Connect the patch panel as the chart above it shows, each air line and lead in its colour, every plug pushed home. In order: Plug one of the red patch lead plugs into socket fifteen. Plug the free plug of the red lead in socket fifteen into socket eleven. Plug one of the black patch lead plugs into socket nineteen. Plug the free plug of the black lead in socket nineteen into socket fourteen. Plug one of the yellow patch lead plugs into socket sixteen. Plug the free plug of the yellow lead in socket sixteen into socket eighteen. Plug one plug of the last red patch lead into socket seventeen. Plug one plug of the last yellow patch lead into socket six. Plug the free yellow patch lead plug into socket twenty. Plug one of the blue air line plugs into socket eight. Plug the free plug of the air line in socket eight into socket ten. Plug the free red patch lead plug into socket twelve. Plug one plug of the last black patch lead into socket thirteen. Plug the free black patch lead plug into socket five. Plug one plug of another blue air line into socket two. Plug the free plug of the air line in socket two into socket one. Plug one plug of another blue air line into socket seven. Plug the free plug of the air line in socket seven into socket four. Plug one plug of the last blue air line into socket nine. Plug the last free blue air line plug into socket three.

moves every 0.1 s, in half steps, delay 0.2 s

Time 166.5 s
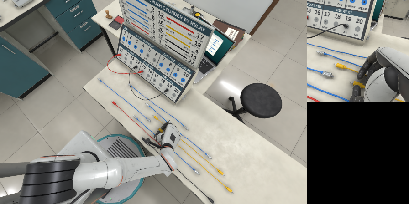C569 R498725284463589526566506575007t524546654i525588657m509562605r486557593l470556584e436590234

R499506498
R497506499
hold
R500500500
hold
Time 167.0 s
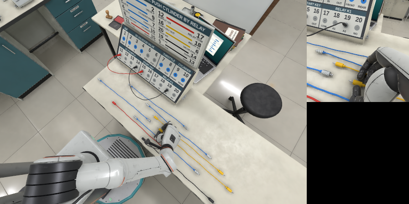C569 R498727284463589527567505574007t524546654i525588657m509562605r486557593l470556584e437591234

hold
hold
R497500499
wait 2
R500502500
hold
Ri500499500
R497502499
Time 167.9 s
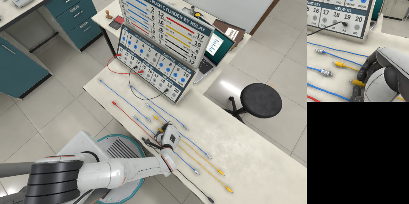C569 R498727284463589527567505574007t524546654i525587656m509562605r486557593l470556584e438591234

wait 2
Rt500504500i500495500
hold
R497500499498500501500t500504500
Rt500503500i500495500
hold
Rt500498500i500499500
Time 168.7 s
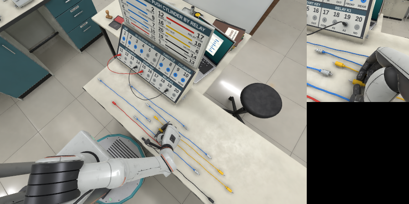C569 R498727284463589527567505574001t524550654i525583656m509562605r486557593l470556584e438591234

Rt500502499i500498499m500500499
Rt501505498i501495498m500500496r500500496l500501497
Rt501507497i501494497m500500495l501500496
R498502501t501506498m500500495r500500496l501501496
Rt500504499i500496499m500500495r500500496l501501496
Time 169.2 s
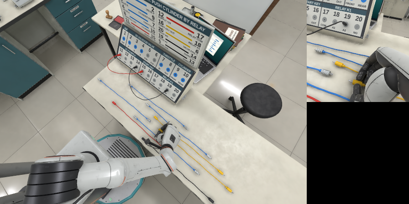C569 R498727284463589527567505574000t524551654i526581656m509562603r486557593l470556583e438591234

Rt500503499i500497499m500500496r500500496
R497500499m500500496r500501496l500501497
Rt501505498i501496498m500500496r500501496l500501497
Ri501495498m500500496r500501496l500501497
Rt501506498i501494497m500501496r499501496l500501497
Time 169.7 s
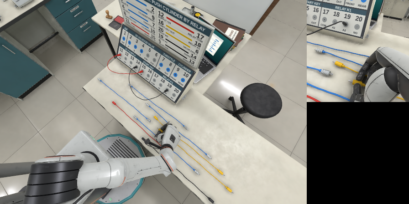C569 R498728284463589527567505574000t524551654i526580656m509562595r486558585l470558577e438591234

Rm500501497l500501497
Rm500502498r499502498
Rm500501498l500501499
hold
Rr500502499
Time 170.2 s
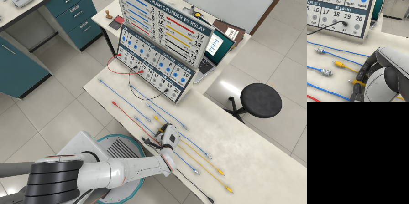C569 R498728284463589527567505574000t525552654i526580656m509564589r485560580l469560572e438591234

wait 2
R500494500t501509496i502491496m500500501r500500501l501499501
R500490500t502514494i503487493
R498486501t501512494i502488494r500500499
R498482501t501508496i501492496m500501499l500500499
R498480501t500506497i500494497
R500480500
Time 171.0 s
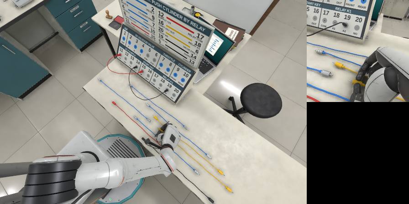C569 R498726284463589526567505574000t525552654i526580656m509564590r486561580l469559573e436590234

hold
R500494500
R498498501
hold
R496498501
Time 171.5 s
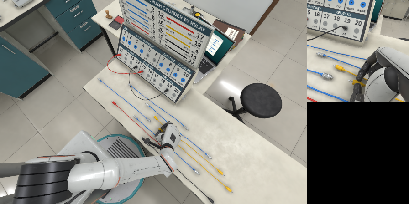C569 R498722284463589526567505574000t524552654i526580656m509565589r486561579l469559572e434589234

R490486506496502500500
R482474515492506501500
R474466523487508501500t501507497i501493497
R470462527483508500500t502509496i502492496
R468460529483508500500t502510495i502490495
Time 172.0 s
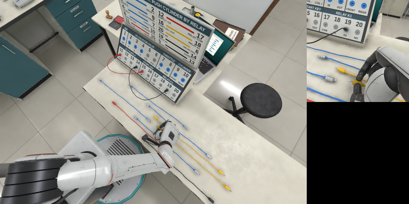C569 R495718287463590523569510571000t524552654i526580656m509565589r486561579l469559572e427585236

R470462527485508501500t502512495i502489495
R471466524487508501500t502513494i502488494
R471470524487508501500t502514493i503487493
R470470527489506500500
R470472527490506502500t502515493i502486492
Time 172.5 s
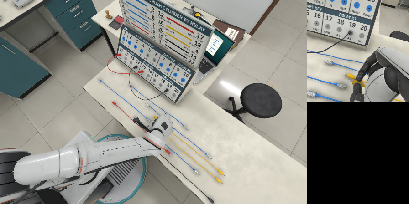C569 R487709293464592514575519564000t525552654i526579657m509565589r486561579l469559572e413581237

R469474525490508502500
R471476524491508499500
R470476527491508499500
R470478527491508499500
R470478527493508498500
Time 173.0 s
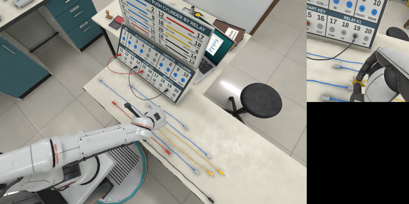C569 R478702301465594507580525555000t525553654i526579656m509565589r486561579l469559572e399579235

R467478526494506500500
R465478526492506501500
R466478528491508499500
R467480530493510498500
R465480531493510498500
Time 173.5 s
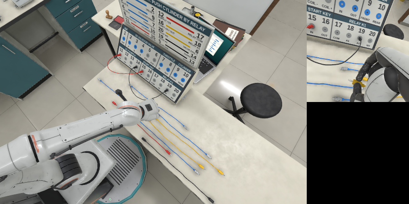C569 R471697308467594503583528547000t525553654i526579656m509565589r486561579l469559572e394578232

R461480532492510501500
R458478535492510501500
R457478538493512498500
R456480541493514498500
R453480544491516499500
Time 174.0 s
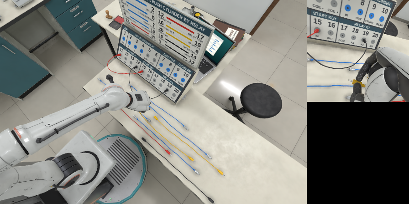C569 R459691318469595499589530535000t525553654i526579656m509565589r486561579l469559572e391578230

R451482547491518499500
R450482547493520498500
R452486548496520500500
R455488550496520500500
R457490549494522500500
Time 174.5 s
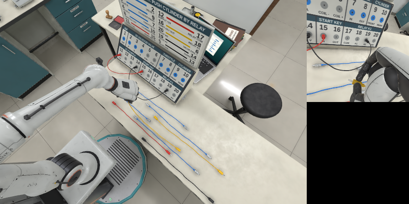C569 R446686331471596498595529516000t525553654i526579656m509565589r486561579l469559572e393578234

R465492548496524500500
R475494546495526498500
R489498538495526498500
R498500535496526500500
R509502529496526500500
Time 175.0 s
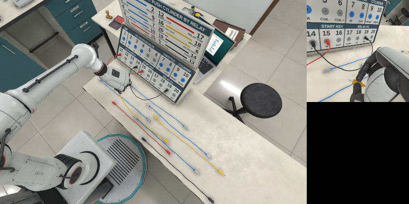C569 R438684344474597500596526491000t525553654i526579656m509565589r486561579l469559572e396580248

R515504527496526500500
R522506524496528500500
R528506523496528500500
R532508522496526500500
R536510521495526498500
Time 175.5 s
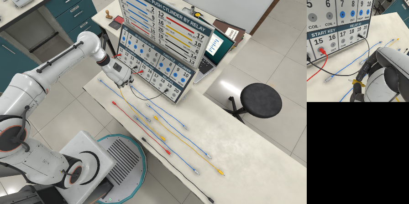C569 R443685352475597502590524464000t525553654i526579656m509565589r486561579l469559572e401584262

R538516520497526497500
R541520523497526497500
R546526525497526497500
R548534524497524499500
R549540522497522499500
